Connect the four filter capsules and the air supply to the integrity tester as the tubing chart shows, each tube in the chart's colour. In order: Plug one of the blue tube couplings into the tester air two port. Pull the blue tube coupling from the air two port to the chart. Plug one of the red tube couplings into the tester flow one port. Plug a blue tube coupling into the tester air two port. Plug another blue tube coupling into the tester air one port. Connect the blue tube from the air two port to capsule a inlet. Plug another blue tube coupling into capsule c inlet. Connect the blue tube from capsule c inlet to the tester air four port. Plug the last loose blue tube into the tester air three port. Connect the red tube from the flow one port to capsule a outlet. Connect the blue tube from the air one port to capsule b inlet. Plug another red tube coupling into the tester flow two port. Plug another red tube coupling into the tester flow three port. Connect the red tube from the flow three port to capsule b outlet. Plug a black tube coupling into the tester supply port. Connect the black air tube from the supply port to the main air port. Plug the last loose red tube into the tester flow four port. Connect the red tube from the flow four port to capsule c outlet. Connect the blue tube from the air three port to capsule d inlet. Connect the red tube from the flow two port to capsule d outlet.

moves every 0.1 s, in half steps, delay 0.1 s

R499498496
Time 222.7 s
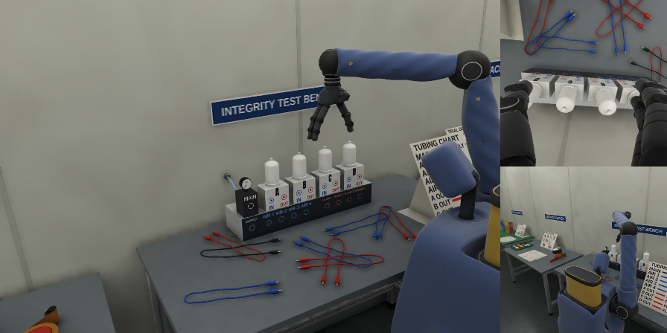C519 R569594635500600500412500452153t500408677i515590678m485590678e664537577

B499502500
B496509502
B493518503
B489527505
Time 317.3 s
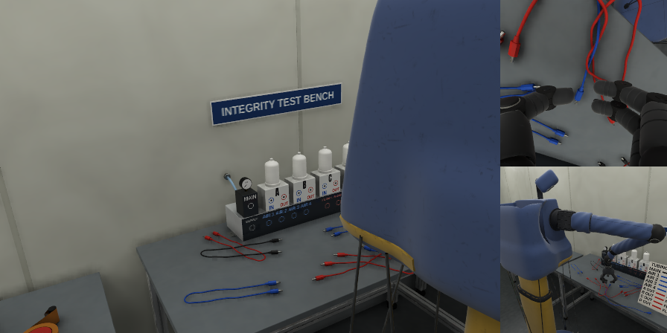C519 R594677570488599507456501410025t500476659i515522660m485523660e690537604

R371492458500442500500
R373492458498442500500e363516541
R384490463498446500500e372508532
R394492466500452500500e384506525
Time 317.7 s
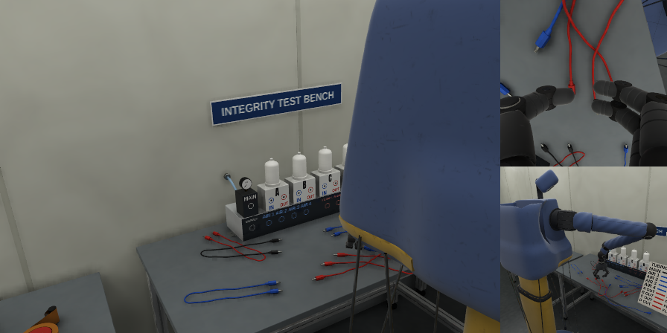C519 R571676563487599501491500400025t500476659i515522660m485523660e667540612

R419492472500464502500e417504514
R448494481500476500500
R475496490500488500500
hold
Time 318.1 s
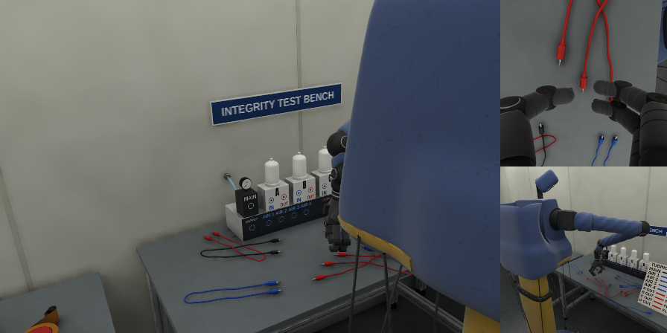C519 R556675558487599498516500401025t500476659i515522660m485523660e647541616

R500498498
hold
hold
hold
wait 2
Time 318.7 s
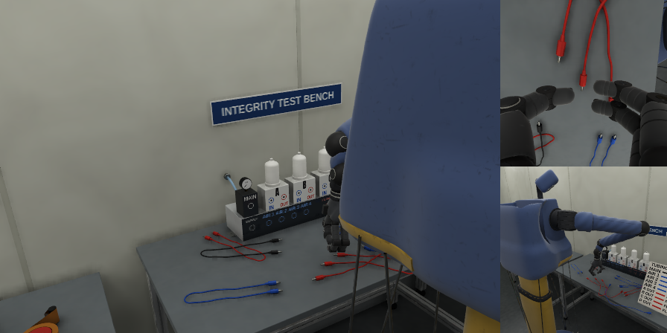C519 R555676558487599498516500401025t500476659i515522660m485523660e645541616

hold
R498520496
R497544494
R497560494500498500500
R498560496e499536492
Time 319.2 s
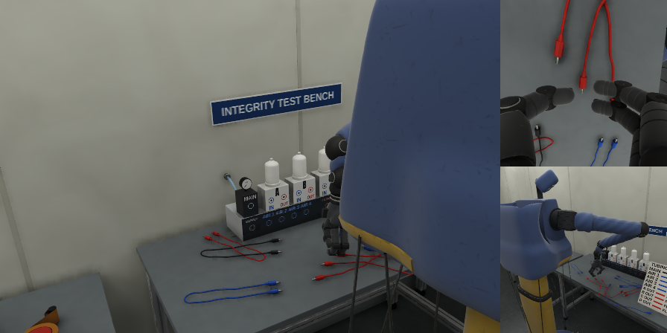C519 R555680558487599498516500401025t500476659i515522660m485523660e644544615

R498550496e499528494
R498536498e503524494
R500524496e506516495
R500514498
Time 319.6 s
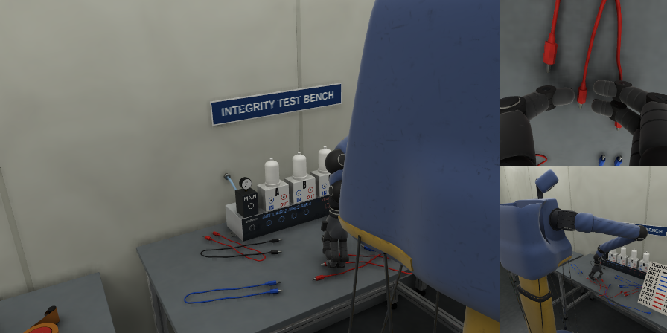C519 R554691558487599498517500401025t500476659i515522660m485523660e643551614

R500504498
hold
hold
Ri500501501
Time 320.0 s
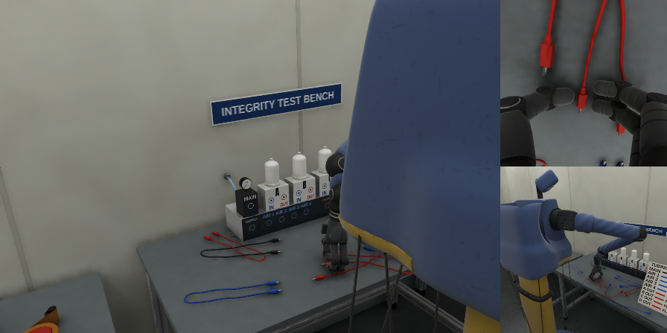C519 R554693558487599498516500401024t500476659i515522659m485523660e643552614

Rt500505500i500498501m500497500
Rt500507500i500496501m500495500
Rt500505500
Rt500503500i500496501m500495500
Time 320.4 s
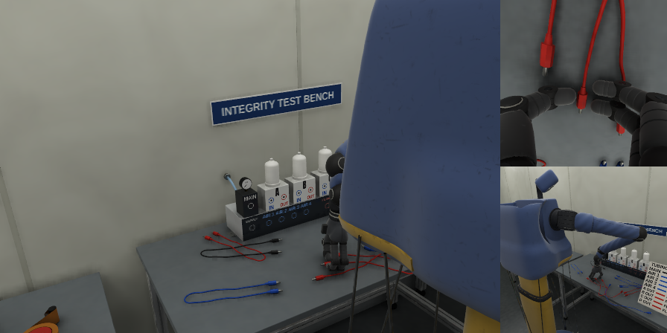C519 R554693558487599498516500401019t500480659i515520659m485520660e643552614

Rt500502500i500496501m500495500
Rt500503500i500496501
Rt500503500i500496501m500495500
Rt500499500i500496501m500500501
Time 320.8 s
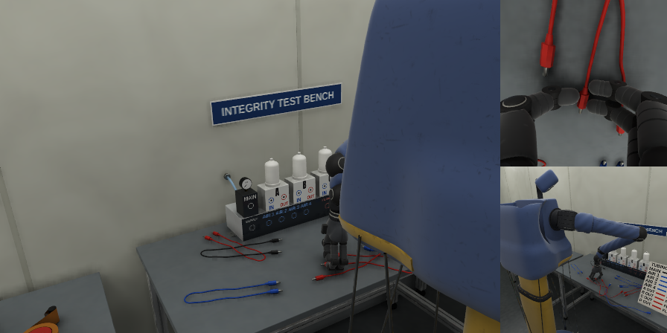C519 R554693558487599498516500401010t500483659i515515659m485515660e643552614

Rt500502498i500499500m500498499
Rt500510494i500493497m500492496
Rt500517489i500488493m500486492
Rt500519488i500486492m500485491
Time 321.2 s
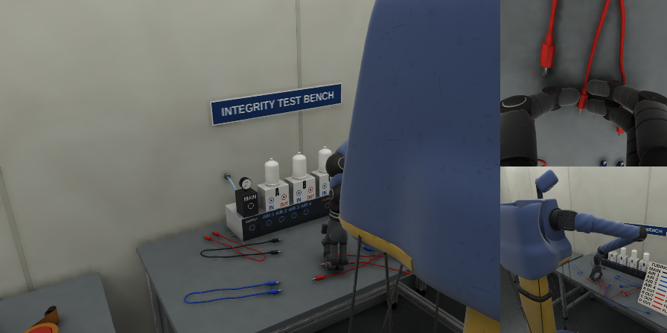C519 R554693558487599498516500401007t500484658i515513659m485513660e643552614

Rm500484491
Ri500487493
Ri500486493
Rt500518488
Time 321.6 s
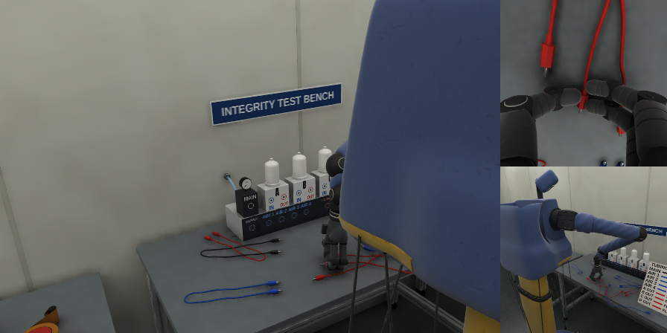C519 R555693558487599498516500401005t500485658i515512659m485513660e643552614

hold
hold
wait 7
R499472490500496500500
R498446476500490500500
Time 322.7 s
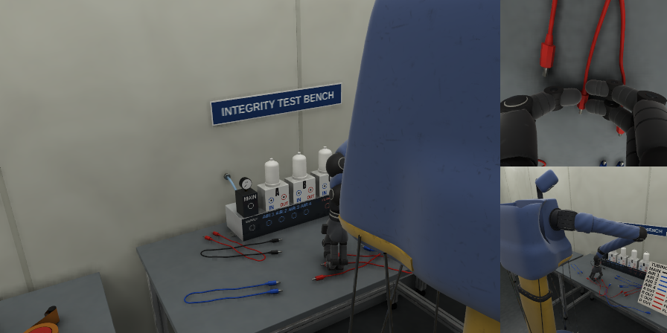C519 R555693558487599498517500401005t500485658i515511659m485513660e643552614

R497438442500484500500
R497448408500480500500e456488506
R505468385500480500500
R513486384500482498500
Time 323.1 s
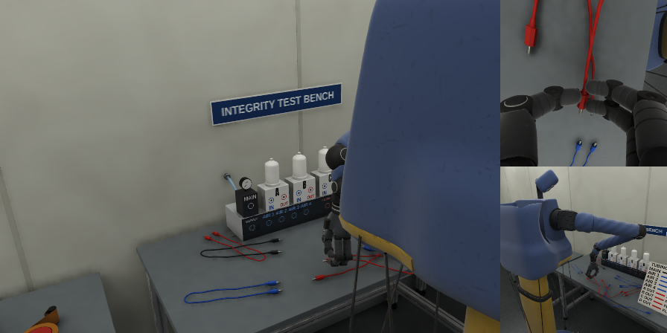C519 R554682544486599496528500404005t500485658i515511659m485513660e639549615

R521504402500486498500
R521516428500488500500
R514532458500494500500e493532491
R504542484
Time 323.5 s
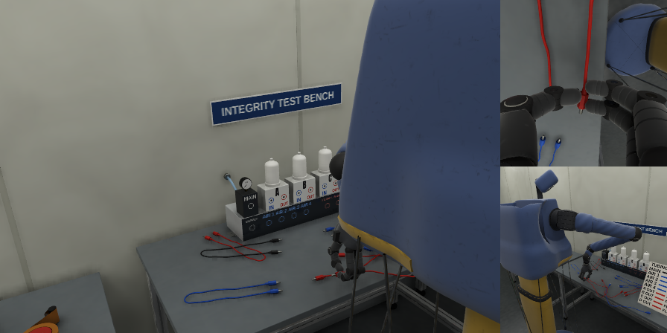C519 R558684526487599495538500407005t500485658i515511659m485513660e629556613

R498538496
R500528498
R500520498
R500514498
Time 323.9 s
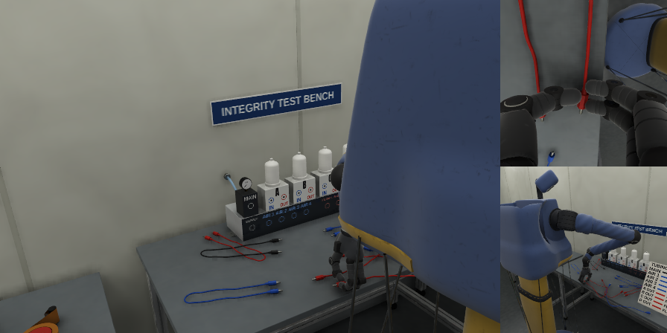C519 R559691526487599495538500407005t500485658i515511659m485513660e628561611

hold
hold
R500498496
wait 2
R500498498
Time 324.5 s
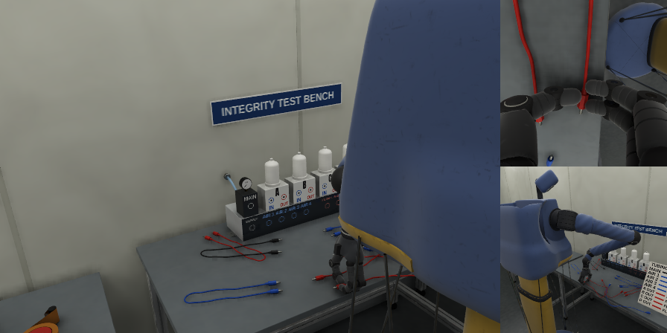C519 R559693525487599495538500407005t500485658i515511659m485513660e629563611

Rt500519488m500483491
Rt500514490i500490494m500488493
Rt500503497i500501498m500498497
Rt500493500i500509501m500507500
Rt500490501i500511501m500509500
Rt500489501i500510501m500510501
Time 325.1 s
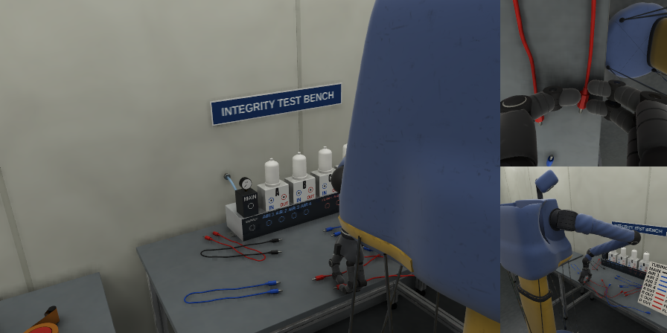C519 R559693525487599495538500407011t500483658i515516659m485516659e629563611

Rt500495501i500505501m500505501
Rt500499500i500501500
hold
Rm500499500
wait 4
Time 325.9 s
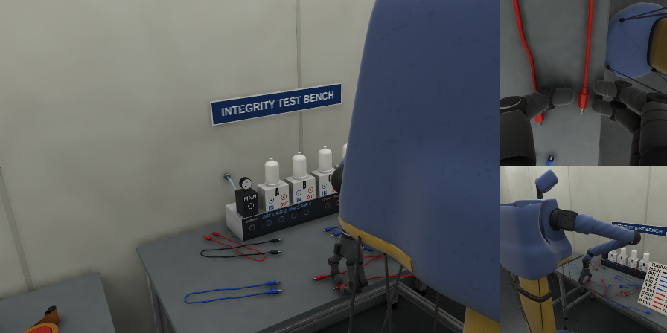C519 R559693525487599495538500407025t500476659i515523660m485523660e629563611

R498478500
R490458505
R472444523
R453442539e482442518
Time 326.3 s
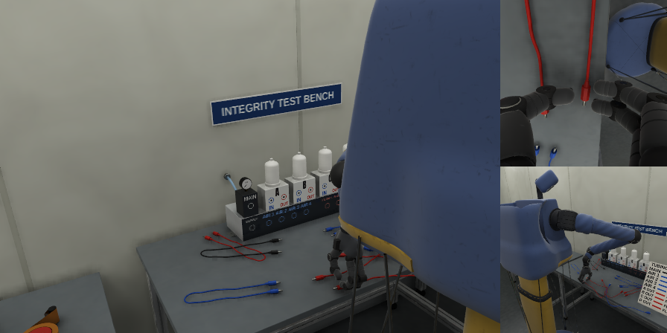C519 R557688526487599495538500407025t500476659i515523660m485522660e629560612

R446446547e477440516
R450456543
R463468534
R474476523
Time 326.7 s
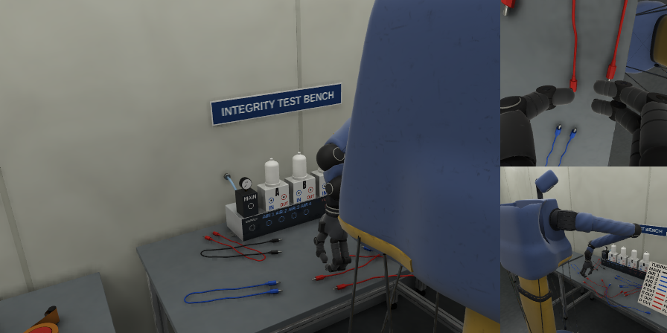C519 R547678536487599495538500407025t500476659i515523660m485522660e624550615

R487488509500502500500
hold
hold
hold
R498520498
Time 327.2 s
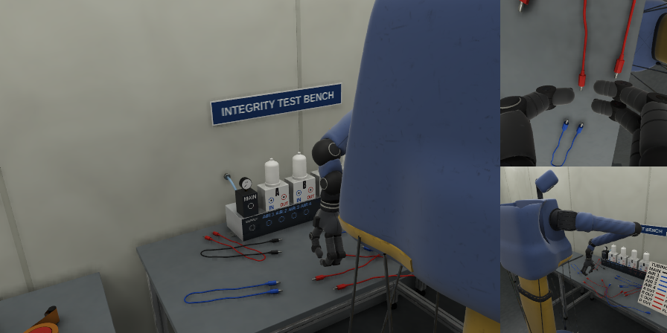C519 R545676538487599495537500407025t500476659i515523660m485522660e623547615

R496544498
R498560496e501536490
R498560496e503536490
R498550496
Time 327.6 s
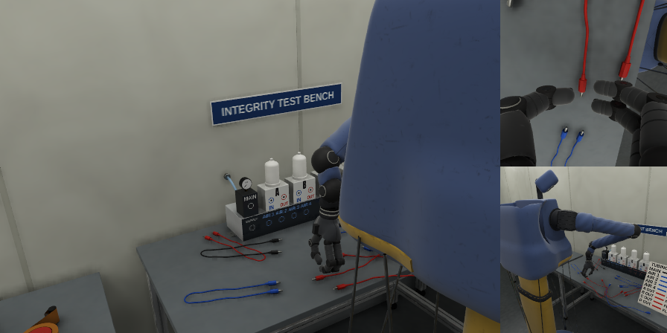C519 R544684538488599495537500407025t500476659i515523660m485522660e623552614

R500538496
R500522498
R500514496
hold
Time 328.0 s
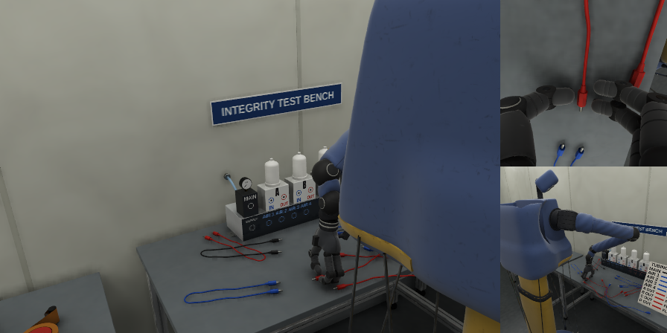C519 R544693538488599495537500407025t500476659i515523660m485522660e623558612

hold
hold
R500500498t500505500i500497501m500495500
hold
Ri500497501m500495500
